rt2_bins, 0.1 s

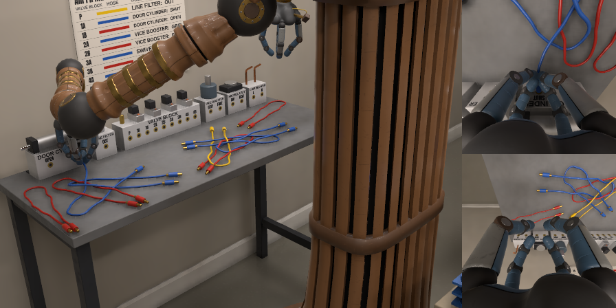R 569 -366 275, 11 1 -99, 70 71 8, 33, tips 0 -26 178, 26 0 179, 0 26 179, -26 0 179. L 738 366 51, 8 0 -100, -71 70 -6, 0, tips 0 8 180, 13 -2 181, 4 -10 174, -10 1 174. Base. Camera -835 1109 766, 69 -60 -40, -67 -74 -4

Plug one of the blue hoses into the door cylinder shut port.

0 128 128 128 128 128 128 212 128 128 128 128 128 128 128 128 128 128 128 128 130 128 128 128 128 128 255 128 128 128 128 128 128 128 128 128 128 128 128 128 128 128
